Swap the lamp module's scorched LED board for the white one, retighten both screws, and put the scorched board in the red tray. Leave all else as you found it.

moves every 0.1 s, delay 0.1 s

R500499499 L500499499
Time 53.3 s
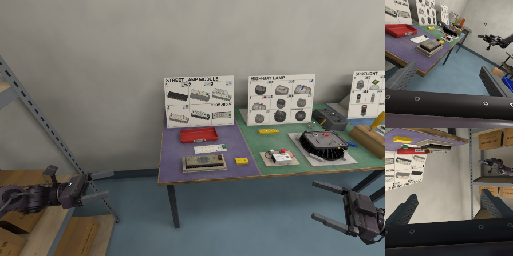C541 R592625310414513550449499414110e628549241 L428630327595507532532465412110e375591232 E492540

E491509
E470527
E449546
E443551
E459537
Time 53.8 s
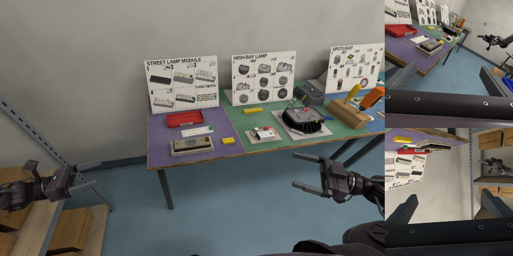C550 R577622326407513535465499406110e624545264 L412627315588507547547465419110e376588212 E482549

hold
hold
hold
hold
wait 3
B504496501
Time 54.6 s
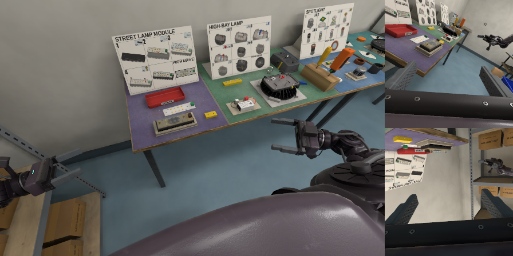C554 R569621333405513528472499404110e621544275 L406626309584507554553465423110e378587204 E478553

B510489503
B517481505
B523474507
B529468509
B535463511
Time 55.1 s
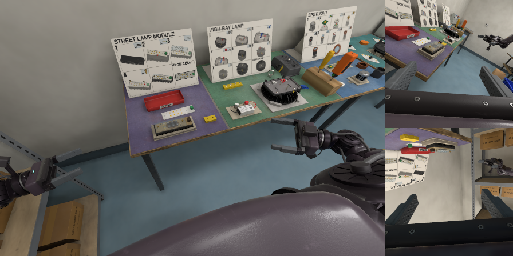C553 R569620333405514528472499404110e622544279 L406626309584507554553465423110e380587207 E478553

B539458512
B542454513
B543452514
B545452515
B545451514
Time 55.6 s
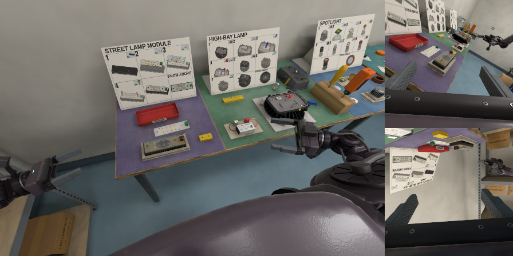C554 R569621333405513528472499404110e622544279 L406626309584507554553465423110e380587207 E478553

B544453513
B541455513
B538458513
B534463511
B529469509
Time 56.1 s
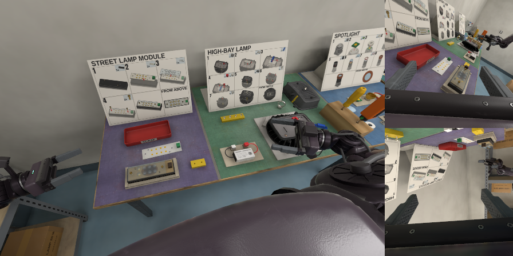C554 R569621332405513527472499404110e621544277 L406625308584507554553465423110e379586205 E478553

B523475507
B516482505
B509489503
hold
hold
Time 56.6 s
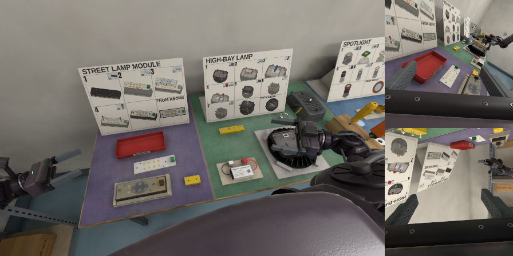C554 R569621332405513527472499404110e620544273 L406625308584507554553465423110e377586202 E478553

hold
R499500500
hold
hold
hold
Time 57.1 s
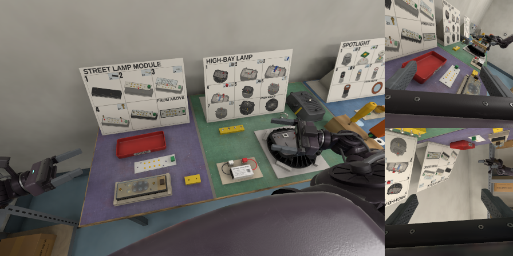C554 R569621333405513528472499404110e621544275 L406626309584507554553465423110e378587204 E478553

hold
hold
hold
R500499499 L500499499
R500496499e500497500 L500495499e500496501
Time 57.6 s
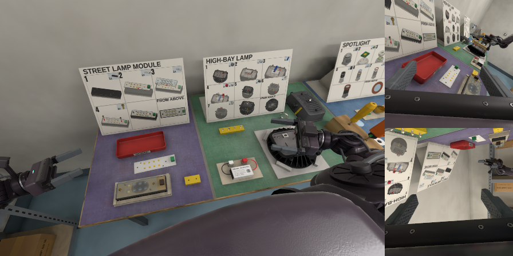C554 R569621333405513528472499404110e621544275 L406625309584507554553465423110e378587204 E478553

R500490499e500491501 L500490499e500491501
R500484499e500485501 L500484498e500485502
R500479499e500480500 L500480498e500480501
R500475499e500476499 L500475499e500478500
R500473498e500475497 L500472499e500478499
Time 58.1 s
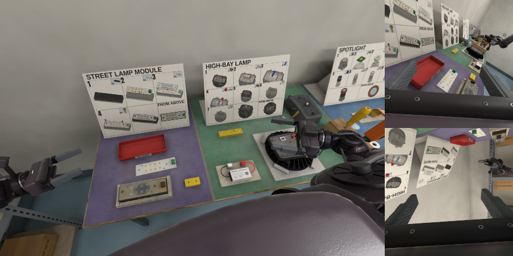C554 R569620333405513528472499404110e621543274 L406625309584507554553465423110e378586203 E478553

R500475498e500477499 L500475499e500479500
R499479499e500480501 L501479499e500480501
R500480499e500481500 L501479499e500480501
R500480499e500482501 L500481499e500480502
R500480499e500481501 L500480498e500481502
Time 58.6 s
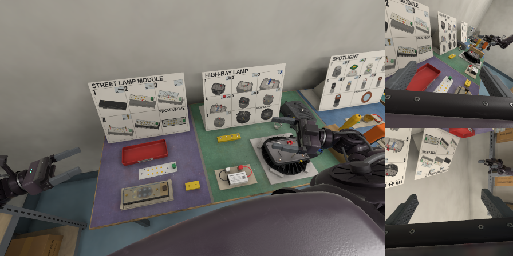C554 R569619332405513528472499404110e621543274 L406624309584507554553464423110e378586203 E478553

R500479499e500480501 L500479498e500480501
R500479498e500480500 L500479498e500480501
R500479498e500480500 L500479499e500480502
R500480499e500481501 L500480499e500480502
R500480499e500481501 L500479499e500480502
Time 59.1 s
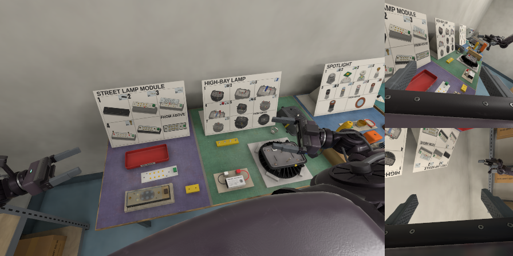C554 R569619333405513528472499404110e621543274 L406624309584507554553465423110e378586203 E478553

R500480499e500481501 L500479499e500480501
R500479499e500481501 L501480498e500481501
R500479499e500481501 L500480498e500481501
R500482498e500482501 L500482499e500481502
R499487498e500486504 L500486499e500482504
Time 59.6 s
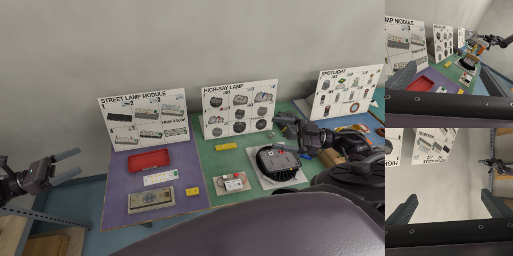C554 R569619332405514528472499404110e621543274 L406624309584507554553465423110e378586203 E478553

R499492499e500493504 L500492499e501490504
hold
L500500498
hold
hold
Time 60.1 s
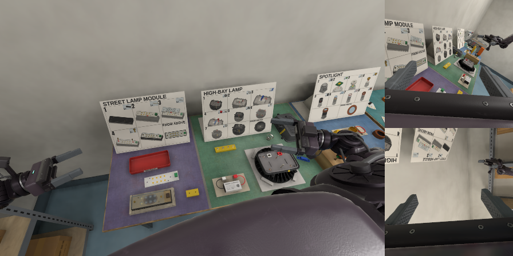C554 R569621332405513528472499404110e621544274 L406626309584507554553465423110e378587203 E478553

hold
R504500499495502500460
R508501500489504501500 L500499499
R514503501479508502500
R520504502471513502500
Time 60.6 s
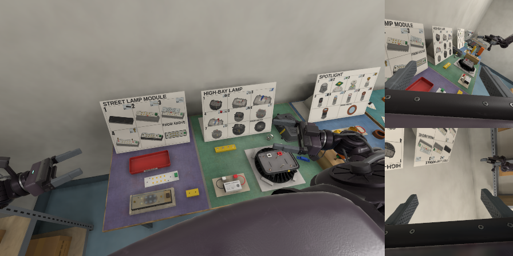C554 R573622333407517531466481408095e621542273 L406626309584507554553465423110e378587203 E478553

R523504502468515502500
R523505502468516503500
R523505502468517504500
R524505502469519505500
R524505502470520506500
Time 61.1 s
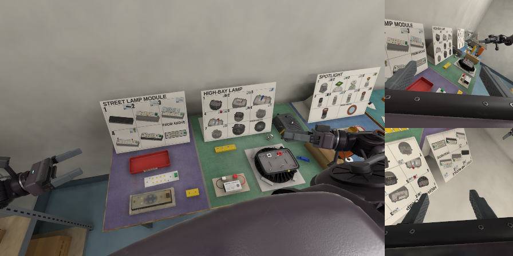C554 R585625335417534544446432451070e621534266 L406625309584507554553465423110e378587204 E478553

R524505502471521506500
R524505502472522506500e498488485
R523505501472523507500
R523504501474524508500
R524504502475525508500
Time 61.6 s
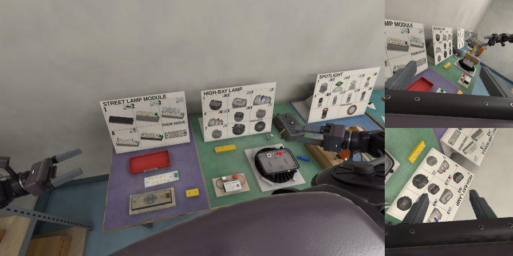C554 R599628337432550553450415517070e620529259 L406625309584507554553465423110e378587204 E478553

R524504502476526508500
R524505501477526508500
R524505501478527509500
R524504501479529509500
R524504500480529509500
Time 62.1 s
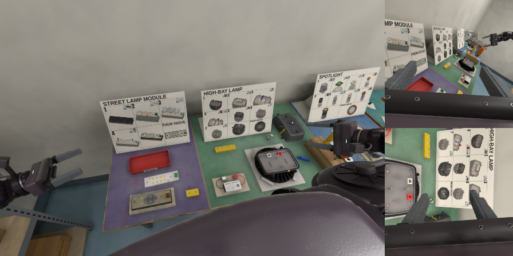C554 R612631338451565558488429570070e618525254 L406625309584507554553465423110e378587204 E478553

R524504500481530510500 L500500498500500500467
R524504500483530510500 L502501497500500502500
R524504500484531509500 L504504494500500505500
R525504500485532509500 L507509489500500510500
R524504500486532510500 L510513484501500514500
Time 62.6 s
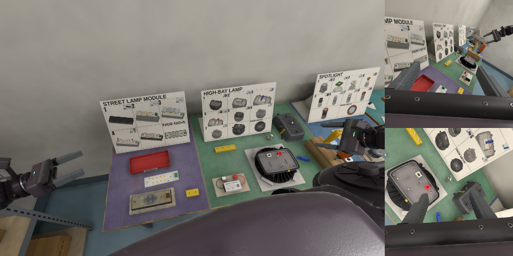C554 R626634339472577557545458579070e618524251 L408628307583514554555469423083e378585200 E478553

R524504500487532510500 L512516481501499516500
R523504499487533509500 L514517479501498516500
R523503499489534509500 L515519478502496516500
R524503499490534509500 L515520477502494515500
R523503499491533508500 L516520476502492513500e495460484
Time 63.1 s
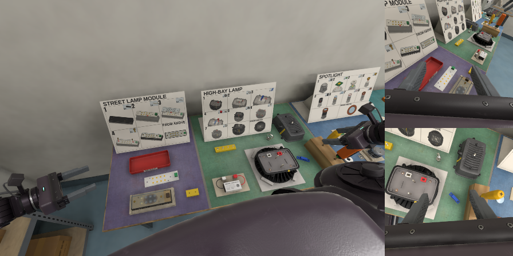C554 R639636339492586550591486540070e619527251 L415638296572537559566490426077e377573187 E478553

R521504499492532507500 L517520476502490510500e491454498
R521504500492533507500 L517519478501488507500e492460509
R523503500492534507500 L515517479500485505500
R522503499494535506500 L512515480500484504500
R523503497494536505500 L512515480499484503500
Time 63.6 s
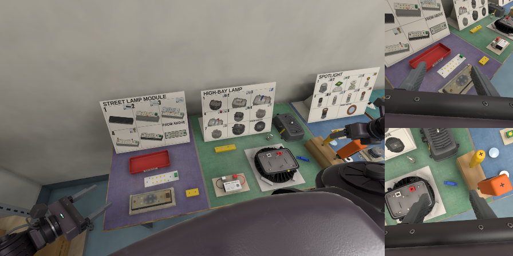C554 R651639339508593536597501478070e620532255 L424648284550545574583500444077e373556188 E478553

R523503497495536505500 L510513482498484502500
R522503498496536505500 L508512484497484501500
R522503498496536504500 L506509488497488500500
R522503498496536503500 L503506493498493500500
R521502498496536503500 L501503496499496500500
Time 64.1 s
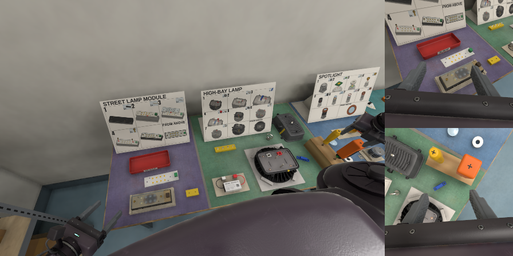C554 R664641339519596519560504420070e621539266 L428654278530550581594500466077e375562184 E478553

R520502498496535502500
R516502498497528501500
R510501497498518500500
R505499497499509499500
hold
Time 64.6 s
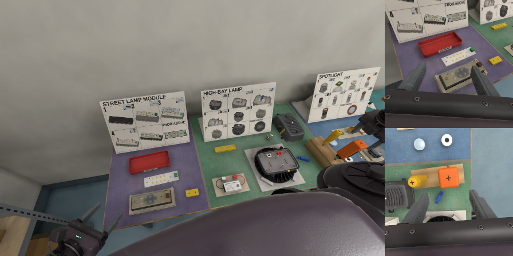C554 R672642338522598504520500402070e620546276 L428654277529550582594500467077e376562183 E478553

hold
hold
hold
hold
hold
